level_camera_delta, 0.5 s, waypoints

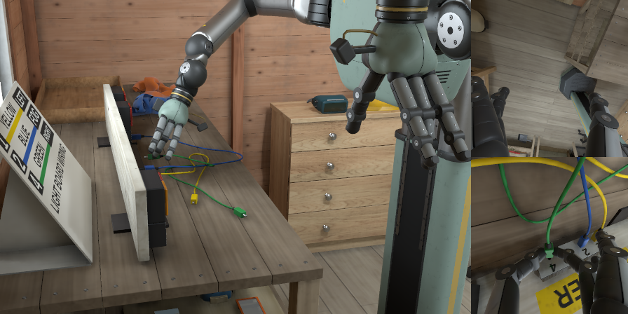R -203 485 1385, -39 80 -46, 30 -36 -89, 7, tips 0 -14 143, 23 80 145, 0 11 145, -23 78 145. L 196 216 682, 0 100 0, -40 0 92, 126, tips 0 76 145, 23 -101 130, 0 -74 147, -23 -101 130. Base. Camera 541, 0 34 94, 100 -1 0

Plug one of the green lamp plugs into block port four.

R492501498500499500493t500519490i500500500m500469482r500500500 L500500500t500500500i500498498r500498498 B500500500
